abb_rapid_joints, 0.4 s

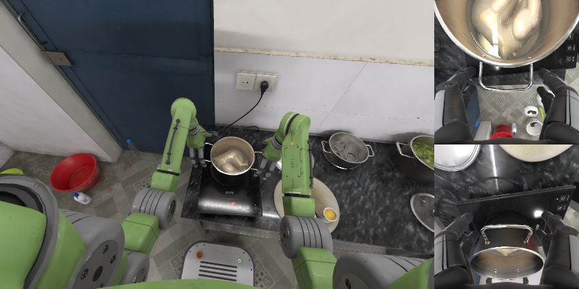R joints -2 -17 67 59 141 137 -43, 489 -132 924, 1 21 -98, -100 6 0, 119, tips 19 -66 147, 18 69 147, -18 63 148, -18 -62 148. L joints -4 -9 59 59 66 -140 57, 507 119 923, -1 -21 -98, -100 7 0, 109, tips 19 63 147, 18 -62 148, -18 -67 147, -18 67 147. Torso joints 761. Base. Camera 104 9 1596, 55 7 -83, 12 -99 0
T_ROB_R: MoveAbsJ [-1.9,-16.8,66.8,59.0,140.8,136.9,-42.6], vmax, fine, tool0;
T_ROB_R: g_MoveTo 119.2;
T_ROB_R: Set_thumb [18.8,-66.3,146.6];
T_ROB_R: Set_index [18.4,68.9,146.9];
T_ROB_R: Set_middle [-18.4,63.1,147.8];
T_ROB_R: Set_ring [-18.4,-62.0,147.9];
T_ROB_L: MoveAbsJ [-3.5,-8.6,59.3,58.7,66.4,-139.6,57.4], vmax, fine, tool0;
T_ROB_L: g_MoveTo 108.7;
T_ROB_L: Set_thumb [18.7,62.7,147.3];
T_ROB_L: Set_index [18.4,-62.0,147.9];
T_ROB_L: Set_middle [-18.4,-67.5,147.0];
T_ROB_L: Set_ring [-18.4,67.4,146.9];
Set_torso [761.0];
Set_base [0.0,0.0,0.0];

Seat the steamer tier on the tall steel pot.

T_ROB_R: MoveAbsJ [-1.6,-17.6,73.3,56.7,135.9,143.9,-47.2], vmax, fine, tool0;
T_ROB_R: g_MoveTo 113.3;
T_ROB_R: Set_thumb [18.8,-65.3,146.6];
T_ROB_R: Set_index [18.4,64.9,146.9];
T_ROB_R: Set_middle [-18.4,64.2,146.7];
T_ROB_R: Set_ring [-18.4,-64.4,146.9];
T_ROB_L: MoveAbsJ [-3.3,-10.2,67.5,55.1,71.4,-145.8,62.8], vmax, fine, tool0;
T_ROB_L: g_MoveTo 113.0;
T_ROB_L: Set_thumb [18.7,64.3,146.7];
T_ROB_L: Set_index [18.4,-63.9,146.8];
T_ROB_L: Set_middle [-18.4,-64.9,146.9];
T_ROB_L: Set_ring [-18.4,64.5,147.0];
Set_base [-0.1,0.1,0.0];
